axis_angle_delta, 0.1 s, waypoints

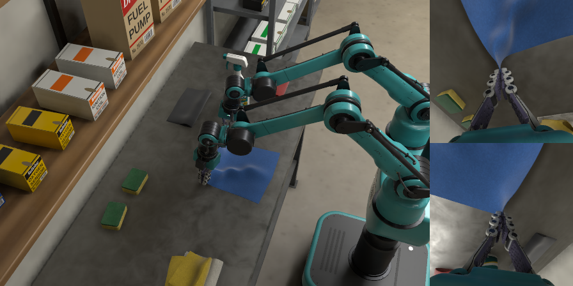R 696 52 65, 13 0 -99, 97 20 12, 2. L 697 287 63, 13 0 -99, -97 20 -12, 2. Camera 274 1207 1399, 25 -61 -75, -94 -35 -2

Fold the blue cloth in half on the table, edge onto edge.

right position: 2.4 0.0 -1.6; rotation: -0.15 -0.33 0.93 4.9; gripper: 0.0
left position: 2.4 0.1 -1.6; rotation: 0.20 -0.36 -0.91 5.5; gripper: 0.0
